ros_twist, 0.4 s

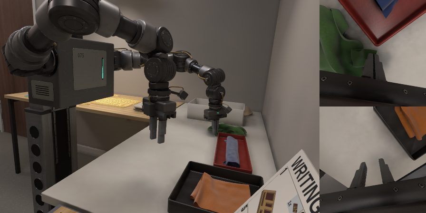R 534 -178 923, 0 0 -100, 87 -49 0, 30. L 650 349 806, 9 8 -99, -74 -66 -12, 2. Base. Camera 771 -760 1161, -36 91 -22, 92 38 5

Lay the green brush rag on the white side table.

right_twist: {linear: {x: -0.001, y: 0.000, z: 0.000}, angular: {x: 0.00, y: 0.00, z: 0.00}}
right_gripper: {position: 0.030}
left_twist: {linear: {x: -0.010, y: 0.000, z: 0.003}, angular: {x: 0.00, y: 0.02, z: -0.03}}
left_gripper: {position: 0.000}
cmd_vel: {linear: {x: 0.000, y: 0.000}, angular: {z: 0.000}}
